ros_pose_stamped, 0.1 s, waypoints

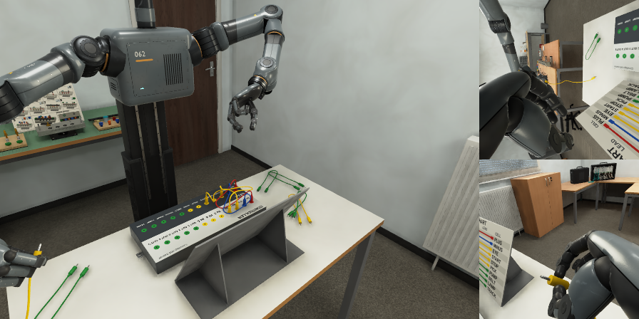R 545 -488 316, -19 64 -74, 94 34 5, 1, tips 17 33 107, 25 56 109, 6 45 65, -13 42 57. L 470 105 439, 67 -32 -68, 43 90 0, 24, tips 17 -27 124, 25 -67 124, 6 -67 125, -13 -40 67. Base. Camera 1104 -448 763, -68 57 -46, 63 77 2
right_pose: {position: {x: 0.5447, y: -0.4885, z: 0.3160}, orientation: {x: -0.530, y: -0.768, z: -0.226, w: 0.279}}
right_gripper: {position: 0.0013}
right_thumb: {thumb_x: 0.0173, thumb_y: 0.0326, thumb_z: 0.1073}
right_index: {index_x: 0.0247, index_y: 0.0557, index_z: 0.1087}
right_middle: {middle_x: 0.0056, middle_y: 0.0450, middle_z: 0.0649}
right_ring: {ring_x: -0.0135, ring_y: 0.0422, ring_z: 0.0575}
left_pose: {position: {x: 0.4697, y: 0.1053, z: 0.4390}, orientation: {x: 0.202, y: 0.893, z: -0.088, w: 0.393}}
left_gripper: {position: 0.0237}
left_thumb: {thumb_x: 0.0171, thumb_y: -0.0267, thumb_z: 0.1235}
left_index: {index_x: 0.0254, index_y: -0.0671, index_z: 0.1244}
left_middle: {middle_x: 0.0056, middle_y: -0.0667, middle_z: 0.1247}
left_ring: {ring_x: -0.0131, ring_y: -0.0404, ring_z: 0.0666}
base: {forward: 0.0000, left: 0.0000, turn_left: 0.000}

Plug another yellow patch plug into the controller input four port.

right_pose: {position: {x: 0.5452, y: -0.4884, z: 0.3302}, orientation: {x: -0.530, y: -0.768, z: -0.226, w: 0.279}}
right_gripper: {position: 0.0000}
right_thumb: {thumb_x: 0.0182, thumb_y: 0.0353, thumb_z: 0.1066}
right_index: {index_x: 0.0248, index_y: 0.0524, index_z: 0.1075}
right_middle: {middle_x: 0.0056, middle_y: 0.0450, middle_z: 0.0648}
right_ring: {ring_x: -0.0133, ring_y: 0.0422, ring_z: 0.0574}
left_pose: {position: {x: 0.4698, y: 0.1054, z: 0.4530}, orientation: {x: 0.202, y: 0.893, z: -0.088, w: 0.393}}
left_gripper: {position: 0.0240}
left_thumb: {thumb_x: 0.0170, thumb_y: -0.0259, thumb_z: 0.1234}
left_index: {index_x: 0.0258, index_y: -0.0671, index_z: 0.1244}
left_middle: {middle_x: 0.0056, middle_y: -0.0668, middle_z: 0.1248}
left_ring: {ring_x: -0.0130, ring_y: -0.0405, ring_z: 0.0666}
base: {forward: -0.0001, left: 0.0000, turn_left: 0.000}
